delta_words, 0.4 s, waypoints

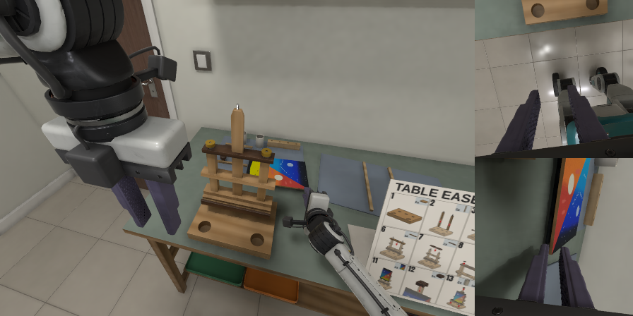R 256 558 464, 17 42 89, 9 -91 41, 16. L -120 259 164, 0 100 0, 97 0 -24, 40. Base. Head 15 40. Camera 1380, 0 64 77, 100 0 0

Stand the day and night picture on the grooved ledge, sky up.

R right 10 down 19 away 44 ccw 1 tipright 1 L right 0 B500500500 E500500
